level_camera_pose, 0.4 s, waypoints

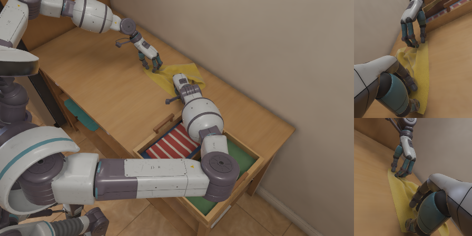R -5 1086 957, -6 94 33, -16 -33 93, 29, tips 22 34 153, 29 83 154, 6 84 155. L -155 1093 1132, 3 100 -1, -92 3 39, 20, tips 21 -38 153, 30 -78 155, 6 -78 154. Base. Camera 1114, -1 81 59, 100 1 0
R499771489494594533484467593029t500500500i500500500m500500500 L461773533503600499408503539020t500500500i500500500m500500500 B500500500

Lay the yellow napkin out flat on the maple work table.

R490772485494595532483468593034t499495501 L451774530503600499408503539026t500505501
